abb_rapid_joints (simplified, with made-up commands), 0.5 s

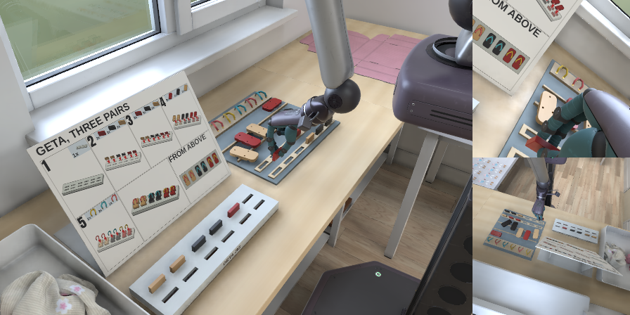R joints -6 73 10 129 16 -66 -2, 396 81 88, 11 3 -99, 99 -9 11, 3, tips 15 36 125, 25 54 126, 7 55 126, -10 42 56, -22 42 51. Torso joints 865. Base. Camera 58 839 703, 41 -67 -61, -85 -52 0
MoveAbsJ [-6.2,72.7,10.0,128.7,16.4,-66.0,-1.6], v10, fine, tool0;
g_MoveTo 3.2;
Set_thumb [15.3,36.4,124.7];
Set_index [24.7,54.2,125.6];
Set_middle [6.7,54.9,126.0];
Set_ring [-10.3,41.9,56.0];
Set_little [-22.0,41.7,50.8];
Set_torso [864.5];
Set_base [0.0,0.0,0.0];

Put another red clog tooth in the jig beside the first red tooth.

MoveAbsJ [-18.9,76.4,20.7,119.9,32.0,-70.5,-4.6], v300, fine, tool0;
g_MoveTo 0.0;
Set_thumb [16.5,49.8,120.5];
Set_index [22.5,47.3,123.4];
Set_middle [6.0,47.9,122.9];
Set_ring [-10.6,42.2,55.8];
Set_little [-21.7,41.6,50.5];
